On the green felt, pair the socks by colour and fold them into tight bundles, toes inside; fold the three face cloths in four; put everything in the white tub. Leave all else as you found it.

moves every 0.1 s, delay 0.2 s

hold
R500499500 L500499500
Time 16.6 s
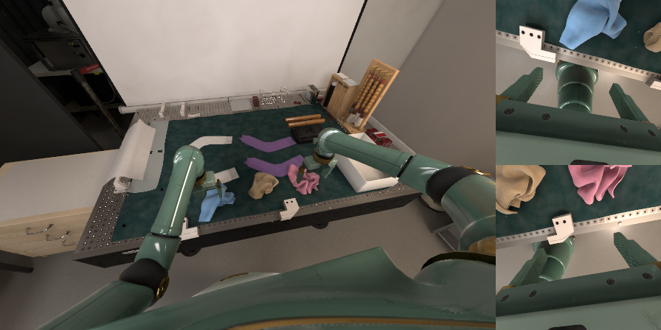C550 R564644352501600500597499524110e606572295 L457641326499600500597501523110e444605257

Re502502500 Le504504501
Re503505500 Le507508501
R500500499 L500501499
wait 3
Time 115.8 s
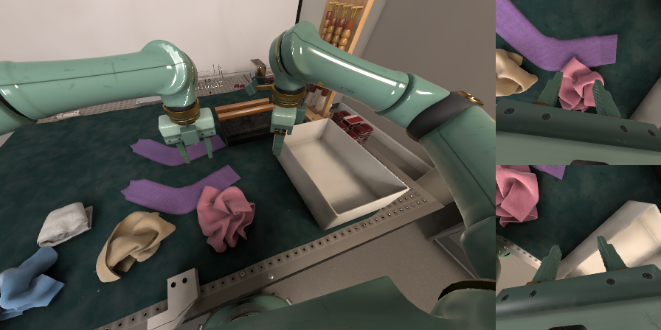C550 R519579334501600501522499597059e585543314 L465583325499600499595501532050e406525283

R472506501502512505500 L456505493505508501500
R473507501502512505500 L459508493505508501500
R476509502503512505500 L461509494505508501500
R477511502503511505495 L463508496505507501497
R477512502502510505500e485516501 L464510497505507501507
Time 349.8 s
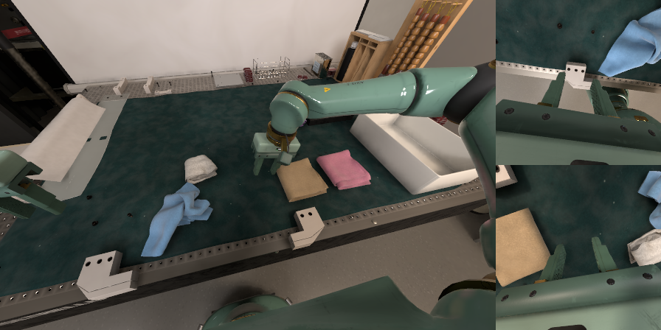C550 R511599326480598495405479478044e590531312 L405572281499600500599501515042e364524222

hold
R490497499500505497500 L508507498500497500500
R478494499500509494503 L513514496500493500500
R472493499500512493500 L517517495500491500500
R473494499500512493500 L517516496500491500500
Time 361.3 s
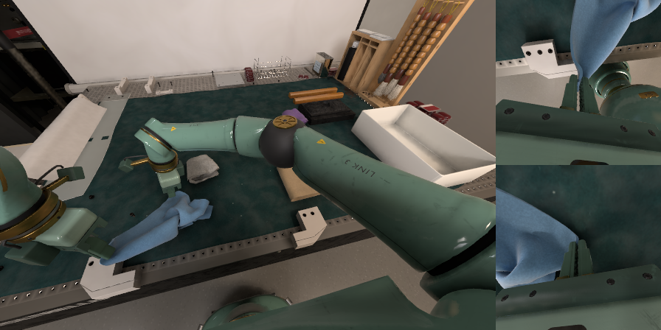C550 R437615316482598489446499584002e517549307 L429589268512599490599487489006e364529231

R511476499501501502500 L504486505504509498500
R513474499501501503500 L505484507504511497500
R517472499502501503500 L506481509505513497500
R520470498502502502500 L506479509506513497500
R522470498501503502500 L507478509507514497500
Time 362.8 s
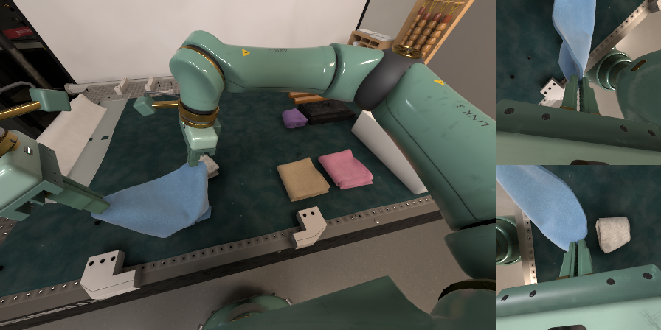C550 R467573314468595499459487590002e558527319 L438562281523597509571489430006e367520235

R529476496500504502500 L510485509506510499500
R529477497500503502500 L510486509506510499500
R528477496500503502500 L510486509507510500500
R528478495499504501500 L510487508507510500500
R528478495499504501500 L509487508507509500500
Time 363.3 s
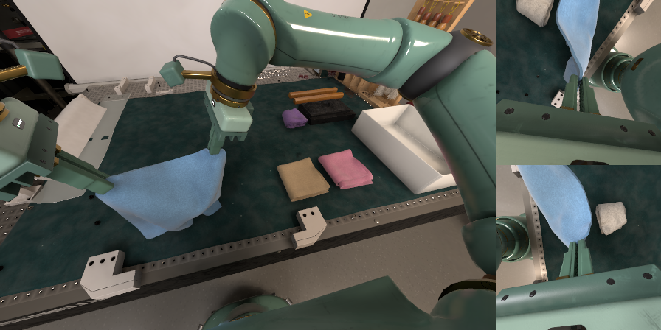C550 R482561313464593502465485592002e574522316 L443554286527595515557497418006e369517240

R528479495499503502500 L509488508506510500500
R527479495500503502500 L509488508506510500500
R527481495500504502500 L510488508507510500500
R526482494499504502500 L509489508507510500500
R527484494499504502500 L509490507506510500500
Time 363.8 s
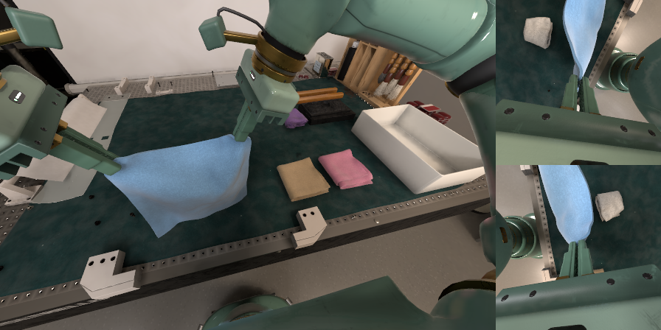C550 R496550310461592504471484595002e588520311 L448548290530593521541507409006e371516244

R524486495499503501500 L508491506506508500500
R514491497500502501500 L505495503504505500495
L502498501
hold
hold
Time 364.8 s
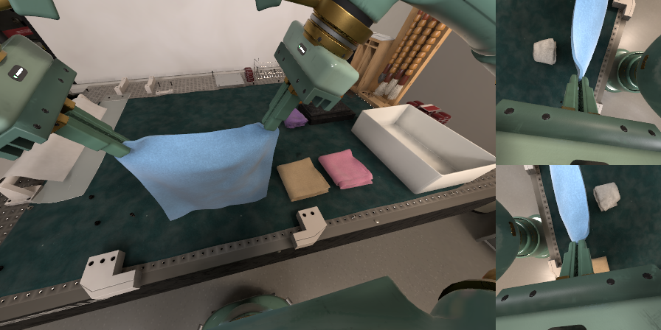C550 R507544308458591505477484596002e597519306 L451544293533591525528516405004e373515247

hold
hold
hold
hold
hold
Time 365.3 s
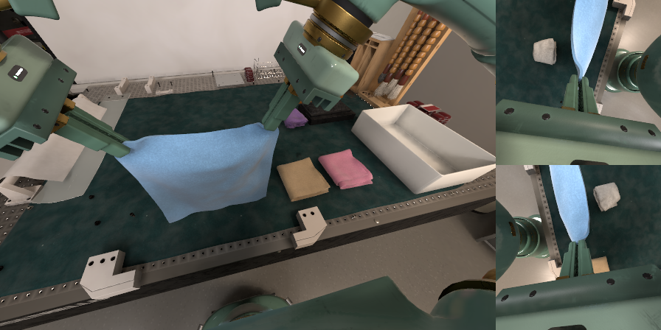C550 R507544308458591505477484596002e597519306 L451544293533591525528516405004e373515247

hold
hold
hold
hold
hold
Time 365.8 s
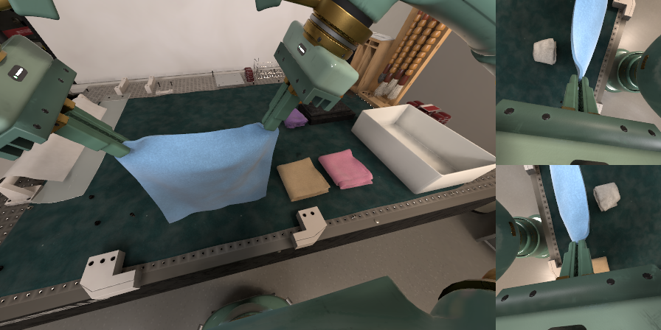C550 R507544308458591505477484596002e597519306 L451544293533591525528516405004e373515247

hold
hold
hold
hold
hold
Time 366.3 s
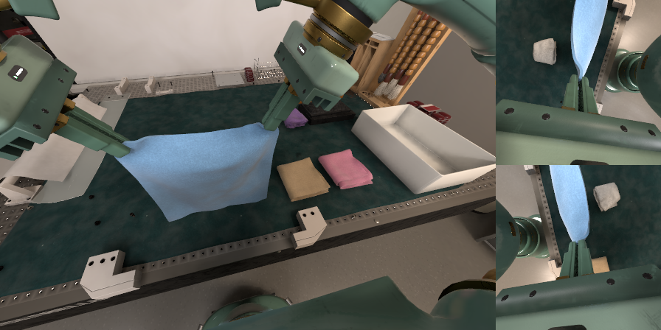C550 R507544308458591505477484596002e597519306 L451544293533591525528516405004e373515247

hold
hold
hold
hold
hold
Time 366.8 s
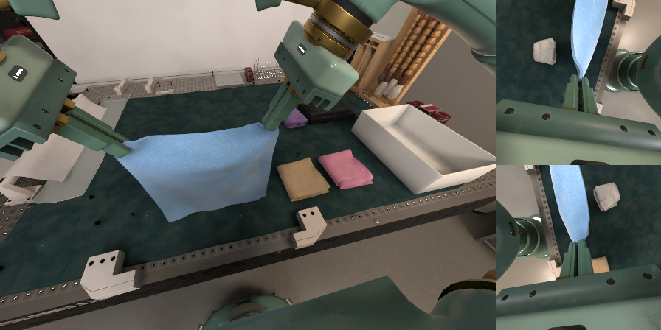C550 R507544308458591505477484596002e597519306 L451544293533591525528516405004e373515247

hold
hold
hold
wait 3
R505504487499500499500 L502505487499500500500
R509509476498500499500 L504510475498501499500
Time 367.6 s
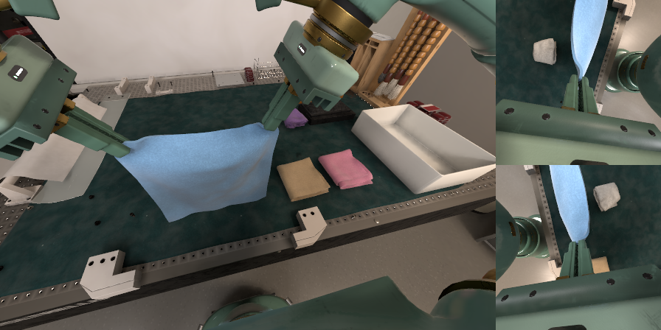C550 R507544308458591505477484596002e597519306 L451544293533591525528516405004e373515247

R508512476498500500500 L504512475498501499500
R505513484498500500500 L503514483
R501516494 L501516494
R499517501501500500500e503505499 L500517501501500501500
R499517506502500500500 L499517506
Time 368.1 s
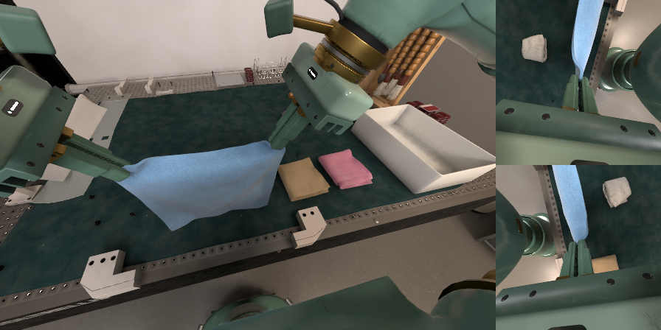C550 R509549300459591503477487596002e600523305 L453550285534591523528514405004e370518244

R499516509502500500500 L498516509502500501500
R497514513 L496514513
R496511518 L495511517500500500500
R494509522499500499500 L494509521498500500500
R493507524498500498500 L494507524498500501500
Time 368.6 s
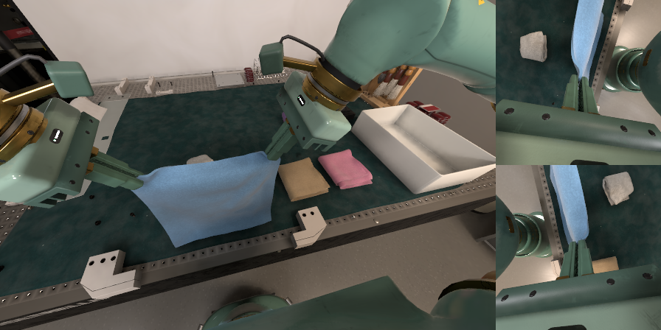C550 R508558304459591504477485596002e600526306 L452558289533591525528515405004e370523246

R492507526498500498500 L493507525498500501500e505501510
R493507525498500499500 L493507524498500500500
R494509522498500499500 L494508522497500500500
R495510520498500498500 L495510520497501500500
R496511518498500498500 L495512518498501501500
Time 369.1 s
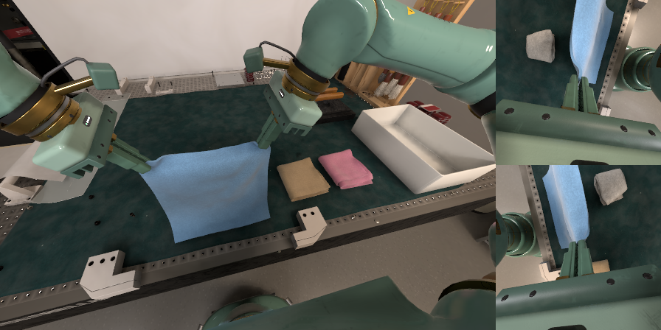C550 R505562317461592500476490596002e595528309 L448562302533592520528511405004e373525251

R496512517498500499500 L495512517498500500500
R496513515498500499500 L496513516497500500500
R496514515498500498500 L496514516497501500500
R496514515498500498500 L496515516498501500500
R496515515498500499500 L496514516498500500500
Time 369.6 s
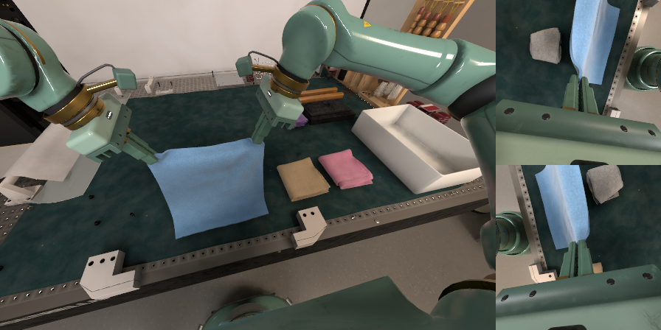C550 R502568326464593496475495597002e590530312 L446569311533593514527505404004e375529257

R496515515498500499500 L496514516498500501500
R496515515498499499500 L496514516498500501500
R496515516 L495515517498500500500
R495517517499500498500 L494515518498500500500
R495517518499500498500 L495517517498501501500
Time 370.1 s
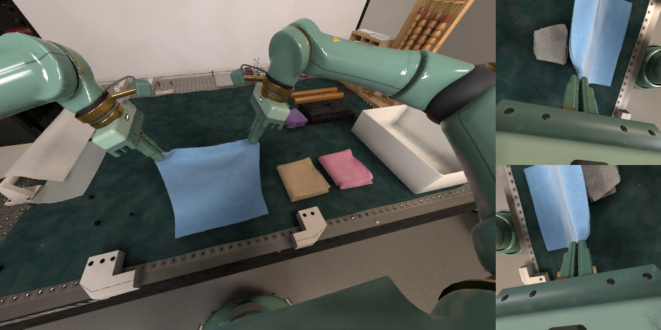C550 R500577335466594491473499596002e585534314 L444577320533594510526502403004e379533262

R494516519499500499500 L495517517498501501500
R495517519499500499500 L496518518
R496518519499500498500 L496517519499500501500
R496518519 L496519519499500501500
R496517518499500499500 L496518518499500501500
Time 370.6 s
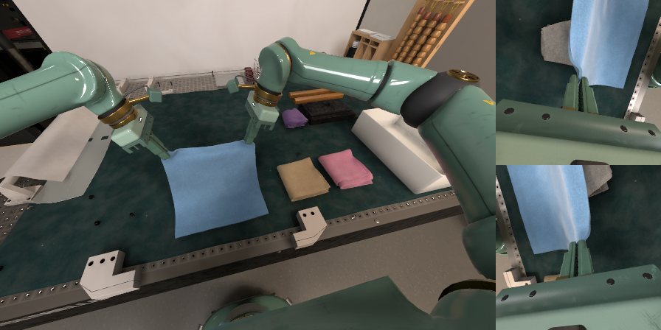C550 R497586345469594489473503596002e576537317 L441586330532594506525498403004e384538268

R498511511 L497512511
hold
hold
hold
hold
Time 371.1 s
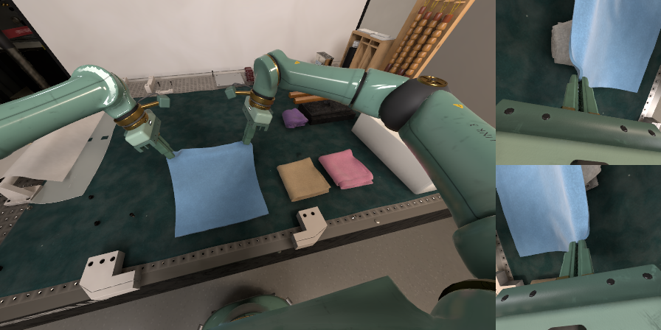C550 R496592351470595488473504596002e572539318 L439592336531595505525497403004e387541271

R500500500 L500499500499500500500
L500499499
hold
hold
hold
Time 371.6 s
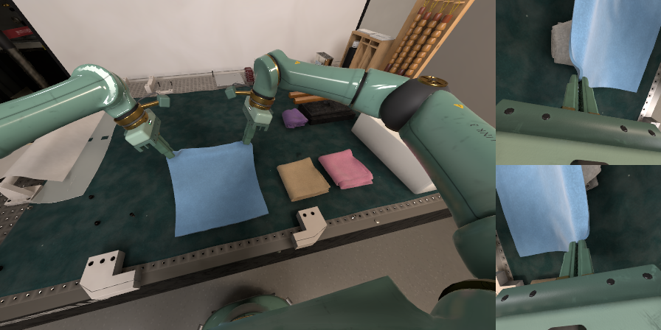C550 R496592351470595488473504596002e572539318 L439592336531595505525497403004e387541271

hold
R500499498 L501499498
R502497491502500500500 L502497492502500501500
R504495484504501500500 L502495485503499501500
R506494480505501500500 L503495480504499502500
R506496479504501500500 L504496479504500502500
R506499480504500500500 L505498480504500502500
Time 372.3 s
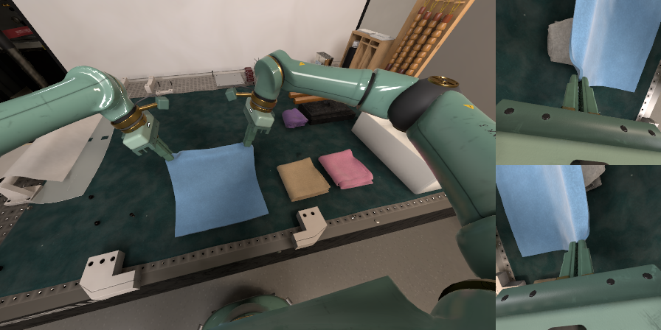C550 R497590346470595493474499597002e577539317 L440591331529595509526501403004e383540267

R505500480504500500500e515497495 L505499480503499502500
R505501479504501500500 L505500479503499502500
R506502478504501500500 L505502479504500502500
R506506478504500500500 L505506479504500502500
R505508480504500500500 L504508479504500502500
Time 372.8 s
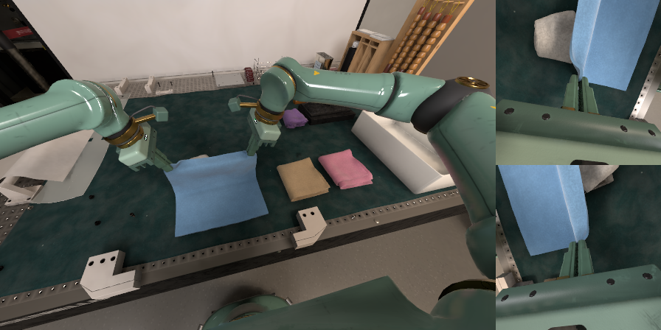C550 R500591335470595501475492597002e585539314 L443591320526595516527509404004e378540261

R505509480504501501500 L504509479504499502500
R505510479505501501500 L504510479504499502500
R505511479505501500500 L506512480504500502500
R505512480505501500500 L506513481505500502500
R505515481505501500500 L505515482505499502500
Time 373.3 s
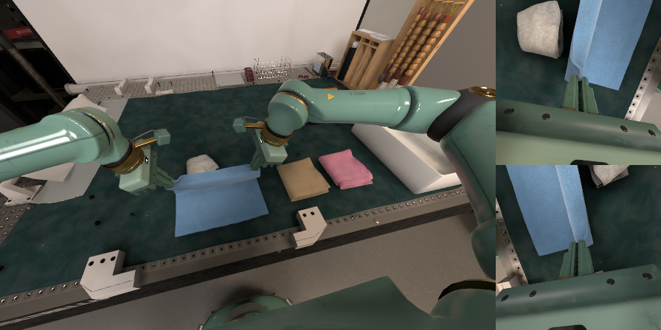C550 R502596324469595509477483596002e591541312 L445596310522595523527517405004e374542256

R505516481506501500500 L505516482505499502500
R505516482506500501500 L505517483505499503500
R504515484505500501500 L504516484506499503500
R504516486505501500500 L504517485505499502500
R504517486505501500500e501508498 L503517485504500501500
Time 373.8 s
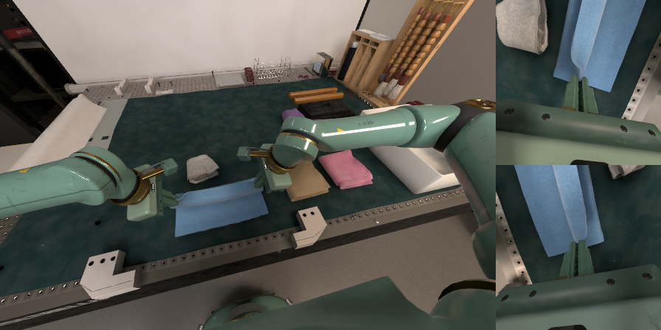C550 R505604315468593518478474594002e594546310 L448605301517593532528527408004e373548253

R504517486505501501500e501508498 L503516485504500501500
R504516487504501501500 L504515486504499502500
R504514489503500500500 L504514488504499502500
R503512491503500500500 L503513490
R502510491 L502510492502500500500e501505498
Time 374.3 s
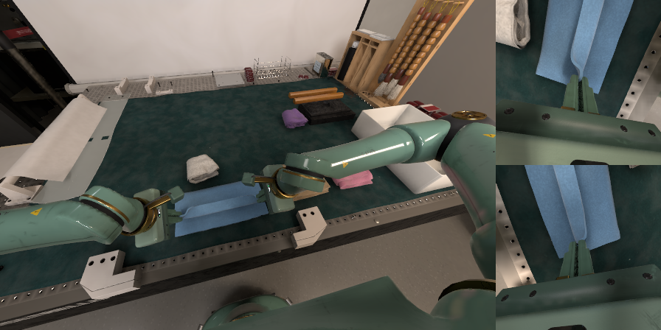C550 R507613309468591526479467592002e595551309 L450613294515591539528534410004e373555251

R502508492 L501508493
R501506494501500500500 L501506495501500500500
R501505495 L501505495
hold
hold
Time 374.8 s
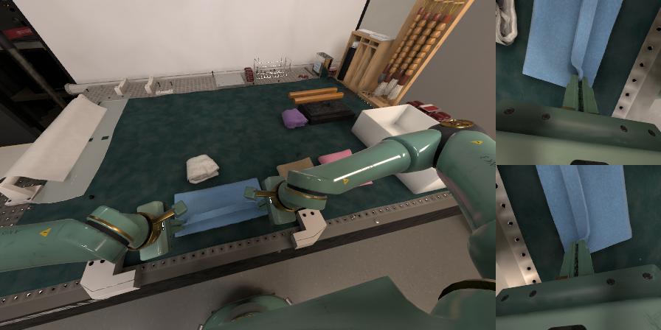C550 R508617305468590528480464591002e594554308 L451618291514590541528536411004e374557250

hold
R500500500
R500500500500500500514 L500500500500500501514
R501500499500500500508 L500500499500500500507
R501499498500500500512 L501499498
R501499497499500500500 L501499496499500500509
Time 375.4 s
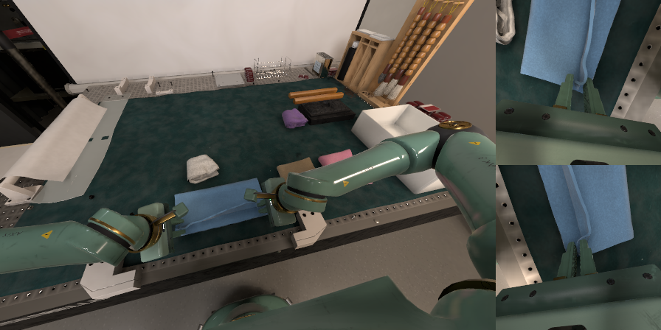C550 R508617305468590528480464591010e595555308 L451618291514590541528536411011e374557250

R501499496498500500506 L501499496498500500515
R501500496497500499500 L501499496497500500500
R501500496497499499505 L501499496497501499504
R501497495496499499500 L501497495496501499500
R503493494494500498503 L500493493494501499504
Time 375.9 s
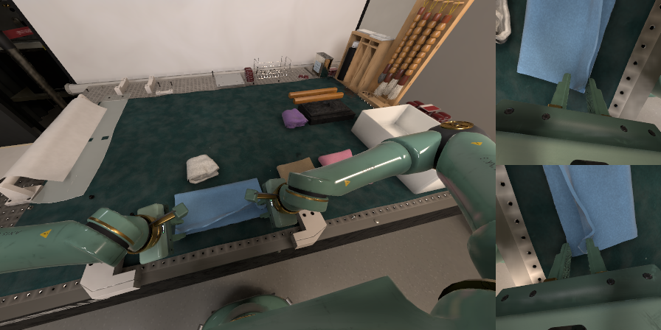C550 R508617303468592525479468592031e595555308 L451618289515592537528532410030e374557250

R504487493492499497500 L500487492492501499500
R504483494491499496504 L499483492490501499504
R505480496492499496500 L498480495491500500500
R505478499493499496504e500481503 L497478498492500500504
R505474502494499496500 L496475500493501501500
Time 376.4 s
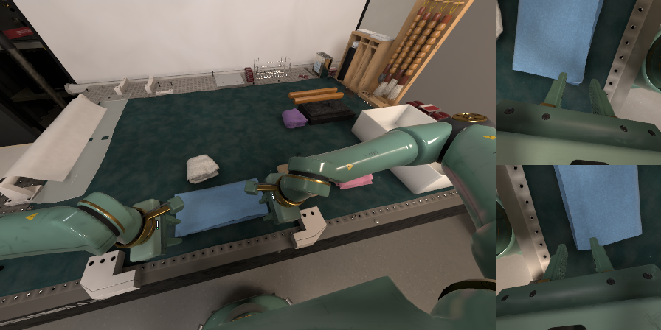C550 R510611301473596512476481595038e595549309 L451611285517595524527519406038e373550252

R504471503495500496500 L495472501494501501500
R502478502 L497479500
R501490501499500499500 L499490500
L500498500499500500500
hold
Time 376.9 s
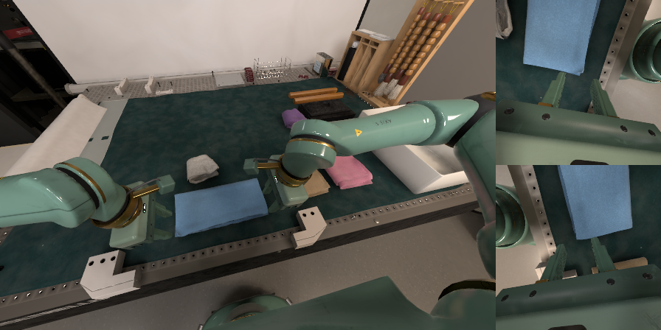C550 R512600302478597505475489596042e595542310 L449600286516597517526512404042e372542253

hold
R491497500501493496500 L493492499500499501503
R482494501501486492504 L486484499500498501507
R476492502501482491500 L481480500500498501500
R477493501501482491497 L480481500499498501504
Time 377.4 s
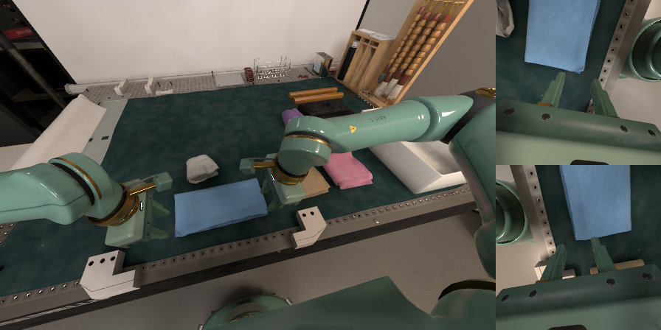C550 R508599302483598504465490593046e588539313 L446597285515597516528511405049e371539250

R479494501501483492500 L482482500499498501500
R479495502500483493500 L483484500499498501503
R477495502500483494500 L483485501499498501500
R477496501500483495500 L484487502499498501504
R478497500500483497500 L483489502500498502500
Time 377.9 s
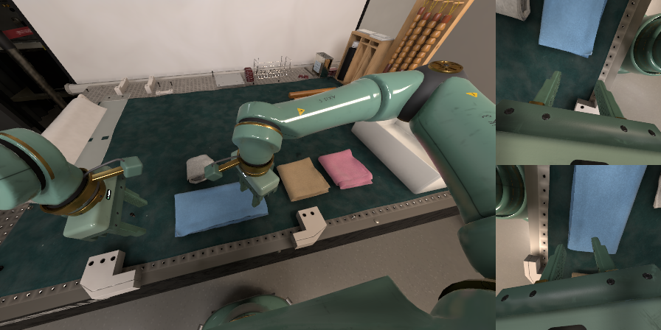C550 R497596303496600501437496577043e569532318 L437588286514598515531510405056e367534242

R478498500500483498504 L483491502500498502504
R477499500500483499500 L482492503
R476500500500484500497 L482492504499499501504
R475501500500484501500 L482492505499498501500
R475502501500483501500 L483493506499498501504
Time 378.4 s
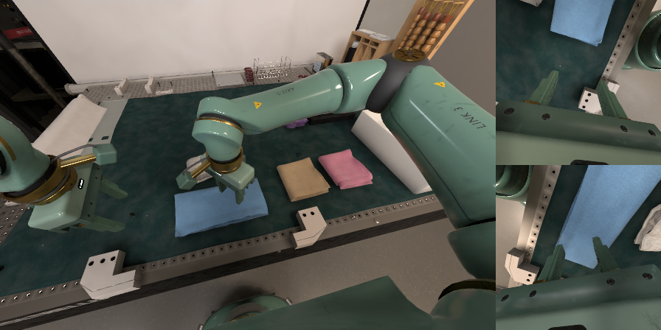C550 R485595304500600500416500555044e554530319 L428584287511598515533510406068e365532235

R475502501501483501500 L482493506
R476503500501483500500 L481494506500499502505
R475504500500483500500 L482494507500498502500
R475505500500483501500 L483495508500498501504
R476507500500484501500 L483495509500499501500
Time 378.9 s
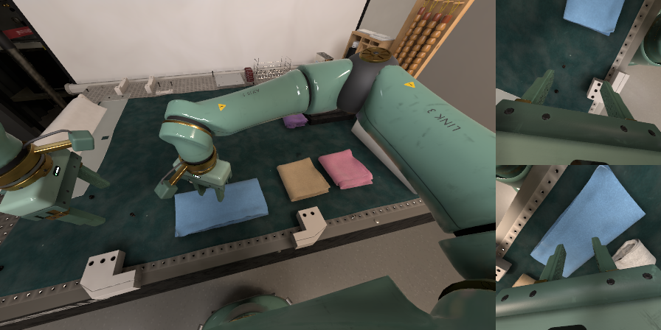C550 R472597304500600500404500526044e541529317 L418580291508599514536510407077e364532232

R477508499501485501500 L483496509500499501504
R477508499501485500500 L484496509500499501500
R477508499500486500500 L485497509500499501505
R478509498500487501500 L486498509
R479511498500487501500 L487499509500500501506
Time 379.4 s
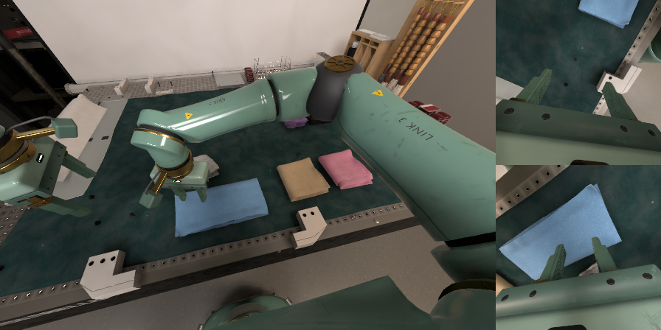C550 R459601304500600500400500499044e529531314 L409578296507599514537510408090e364532231

R480515498501487499500 L487500510
R480520499501488496500 L487500511500500500504
R483523499502490495500 L489500510
R487524499502493495500 L492499508
R494520499501496497500 L495498505
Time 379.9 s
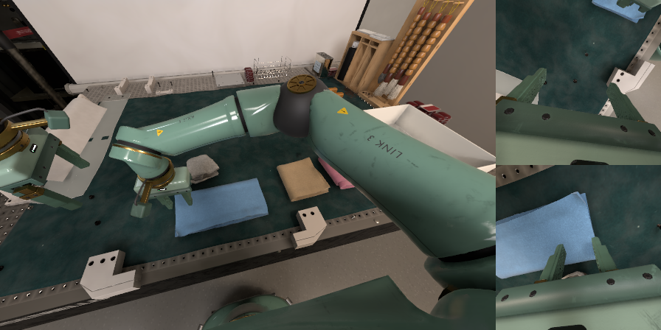C550 R449610304504600501403504477044e516537307 L403578301507599513537510408100e364532232

R499517499501499498500 L497499503500500501504
R501513500 L499499502
R500511500 L499500501
R500508500
R500506500500500499500 L500499500
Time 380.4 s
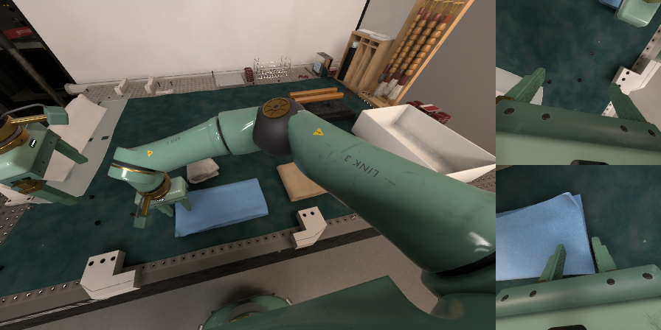C550 R447619304508600502404508474044e511542304 L401578303506599513537510408104e364532233

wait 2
R501501500 L500500500
hold
R501501500500500501491
R502501500
R503501500500500501484
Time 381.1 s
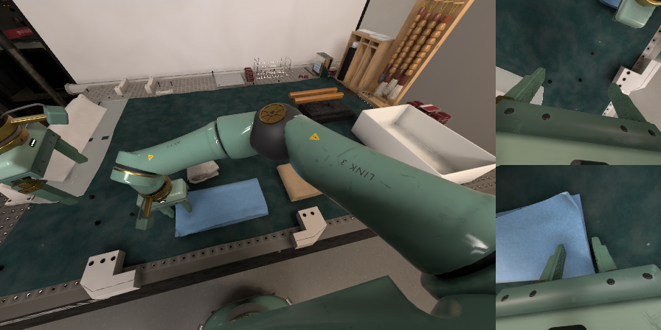C550 R447620304509600502404509474044e510543303 L400578303506599513537510408104e364532233

R503501500
R503501500500500500490
R504501500
R504502500500500501491
R504502500
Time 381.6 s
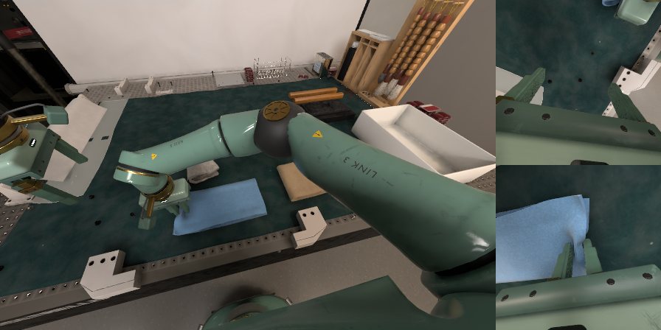C550 R449620304509600503404509474017e512542304 L400578303506599513537510408104e364532233

R504502500499500501494
R505502501499500500494
R506503501500500500495
R505504501500501500495
R504504501500501499495
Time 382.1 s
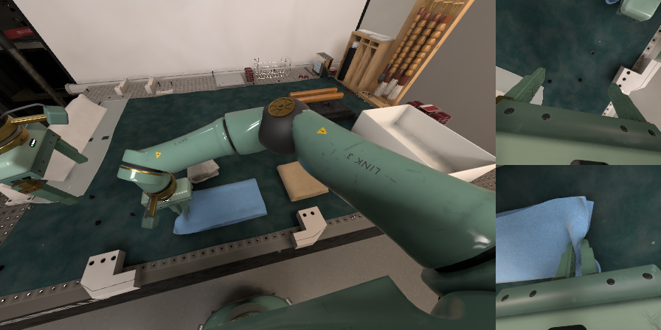C550 R450620304507600502404508473010e514542306 L401578303506599513537510408104e364532233

hold
hold
hold
R504495502
R506486502
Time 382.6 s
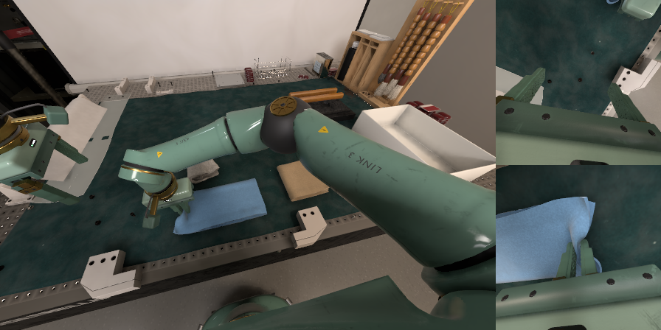C550 R450619304507600502404508473009e514542306 L401578303506599513537510408104e364532233

R506482502
R506481501
R508481502
R510482502
R512484503499500502500
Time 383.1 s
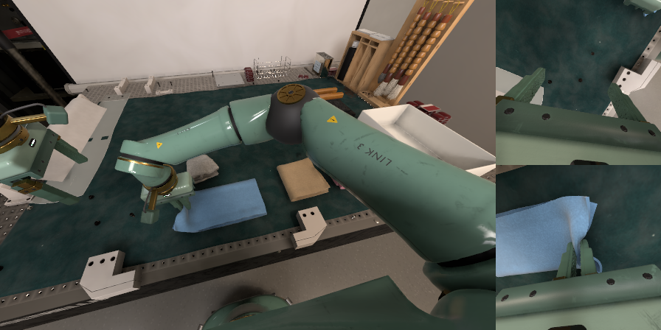C550 R453612305508600502404508474008e517536308 L401578303506599513537510408104e364532233

R513485504499500503500
R515486504499500505500
R516488503498500505500
R511492502
hold
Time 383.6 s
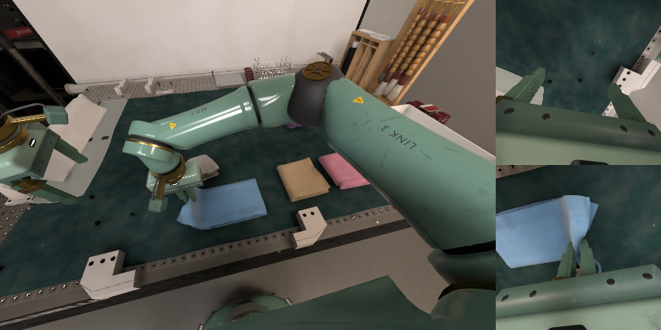C550 R460604307502600502404503473008e528531313 L401578303506599513537510408104e364532233

hold
R500500499
hold
hold
R510495502500500503500 L503500505501501500505
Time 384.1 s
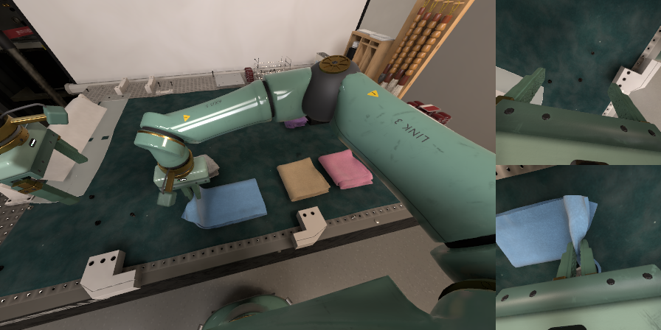C550 R461603307501600500404501473008e530531314 L401578303506599513537510408104e364532233

R519491504499500505500 L506500511501502500503
R524490506498500507500 L509500514500503500500
R524492506498500506500 L510501514500503500500
R523495506498500506500 L509501514
R523497505498500506500 L510501514500501501500
